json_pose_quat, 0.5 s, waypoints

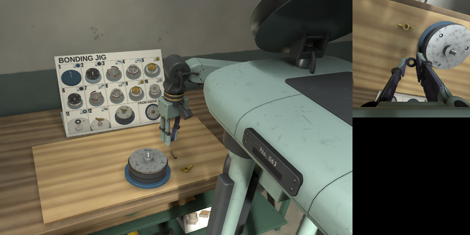R 530 90 110, 0 0 -100, -25 97 0, 23. Base. Camera -271 462 726, 77 -37 -52, -39 -92 8
{"arm": {"position": [0.530, 0.090, 0.110], "rotation": [0.002, -0.125, 0.992, 0.000], "gripper": 0.023}, "base": [0.000, 0.000, 0.000]}

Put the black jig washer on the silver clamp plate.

{"arm": {"position": [0.494, 0.159, 0.127], "rotation": [0.000, -0.293, 0.956, 0.000], "gripper": 0.018}}
